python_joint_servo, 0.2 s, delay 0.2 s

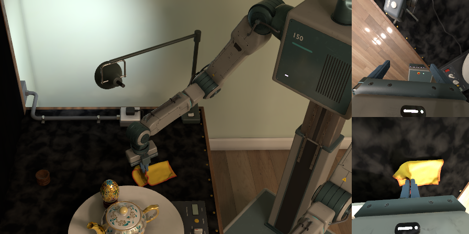R joints 4 25 82 28 -94 -71, 449 -434 62, -13 5 -99, -92 37 14, 3. L joints 43 0 59 0 -102 0, 724 239 237, 0 0 -100, 0 -100 0, 110. Torso joints 937. Camera 1374 432 1543, -57 -45 -69, -66 75 6
right.servo_j([0.068, 0.440, 1.436, 0.484, -1.643, -1.244])
right.gripper.move(0.003)
left.servo_j([0.752, 0.000, 1.029, -0.001, -1.781, 0.001])
left.gripper.move(0.110)
torso.move(0.937)

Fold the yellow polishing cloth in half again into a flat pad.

right.servo_j([0.086, 0.434, 1.398, 0.482, -1.638, -1.259])
right.gripper.move(0.005)
